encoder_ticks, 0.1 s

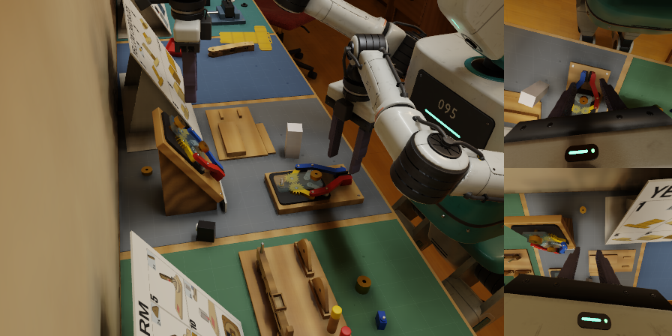R joints 118 33 -100 55 -74 107 -139, 562 -305 204, 0 0 -100, -31 -95 0, 40. L joints 101 -9 -80 98 102 -96 -58, 269 -116 84, 0 0 -100, -22 97 0, 58. Torso joints 205. Base. Camera 780 531 700, -31 -71 -64, -93 37 5
3387,2429,905,2679,1207,3265,462,40,3193,1941,1134,3162,3204,950,1385,58,205,0,0,2048

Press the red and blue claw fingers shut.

3387,2428,905,2678,1207,3265,462,40,3188,1942,1132,3177,3199,954,1298,58,205,0,0,2048
